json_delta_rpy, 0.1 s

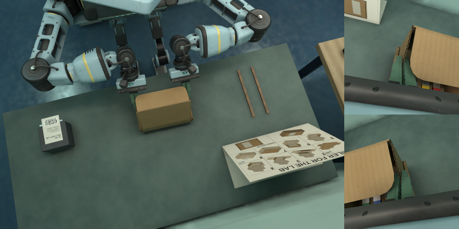R 530 -61 963, 76 -2 -65, -4 -100 -1, 2. L 528 151 964, 76 1 -65, 3 -100 2, 2. Base. Camera 804 20 1986, -20 5 -98, 21 98 1

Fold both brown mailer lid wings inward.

{"right": {"position": {"x": -4.5, "y": 0.1, "z": -6.1}, "rotation": {"roll": 0.0, "pitch": -3.8, "yaw": 0.0}, "grip": 0.00}, "left": {"position": {"x": -4.7, "y": -0.2, "z": -5.5}, "rotation": {"roll": -0.2, "pitch": -3.7, "yaw": 0.0}, "grip": 0.00}}
